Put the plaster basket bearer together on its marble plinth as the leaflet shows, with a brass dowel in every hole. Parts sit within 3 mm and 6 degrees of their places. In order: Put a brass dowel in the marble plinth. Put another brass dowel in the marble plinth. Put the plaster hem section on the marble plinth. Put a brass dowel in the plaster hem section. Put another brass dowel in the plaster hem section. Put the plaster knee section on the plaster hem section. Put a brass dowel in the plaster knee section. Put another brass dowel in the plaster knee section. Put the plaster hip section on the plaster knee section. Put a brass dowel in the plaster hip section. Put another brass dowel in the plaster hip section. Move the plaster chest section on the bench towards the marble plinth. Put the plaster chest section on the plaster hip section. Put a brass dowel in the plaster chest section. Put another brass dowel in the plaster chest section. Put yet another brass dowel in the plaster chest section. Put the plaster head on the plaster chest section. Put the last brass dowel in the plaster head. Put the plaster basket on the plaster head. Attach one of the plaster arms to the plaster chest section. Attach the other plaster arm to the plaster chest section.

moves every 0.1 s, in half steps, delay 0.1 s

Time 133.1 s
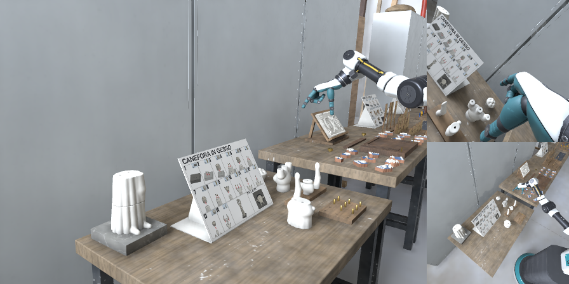C513 R611547611482598506406481527073t515487623i516606623m506543574r490540567l479539560e667520530

hold
R504496492
hold
hold
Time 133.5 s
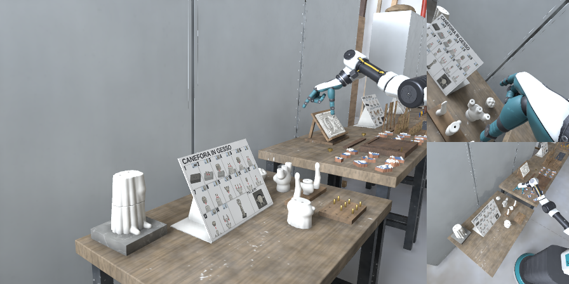C513 R612546611482598506406481527073t515487623i516606623m506543574r490540567l479539560e667520530

hold
hold
R503516488498502498500t500503501i500494502
R503540486496504496500t500512501i500481502
